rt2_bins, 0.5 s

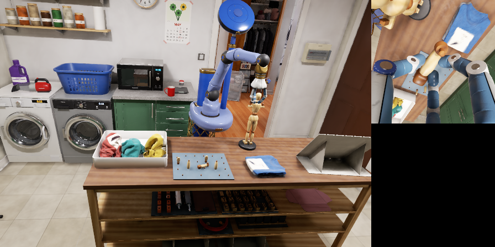R 483 159 397, 0 5 -100, 100 -8 0, 20, tips 0 -22 146, 15 8 145, -14 8 144. Base. Camera 1718 -512 860, -88 17 -44, 15 99 7

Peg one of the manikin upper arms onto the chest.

0 88 196 180 129 129 130 245 128 128 128 128 128 128 128 128 128 128 128 128
